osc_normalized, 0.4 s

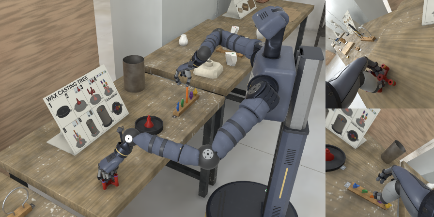R 465 -149 968, 0 0 -100, 95 -32 0, 31, tips 15 24 124, 23 70 126, 6 69 125, -10 40 66, -22 39 60. L 648 494 827, -1 0 -100, -80 -61 1, 14, tips 16 -32 124, 24 -61 125, 7 -62 125, -10 -40 63, -21 -39 57. Base. Camera 160 1525 1887, 20 -82 -54, -97 -24 0

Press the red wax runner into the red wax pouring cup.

[0.000, 0.000, 0.000, 0.000, 0.000, 0.000, 0.36, 0.000, 0.000, 0.000, 0.000, 0.000, 0.000, 0.000, 0.000, 0.000, 0.000, 0.000, 0.000, 0.000, 0.000, 0.000, -0.009, -0.043, 0.229, 0.000, -0.001, -0.069, 1.00, 0.001, -0.010, -0.007, 0.000, 0.006, -0.004, -0.003, 0.006, -0.003, 0.001, 0.000, -0.017, -0.004, -0.002, -0.015, 0.000, 0.000, 0.000]
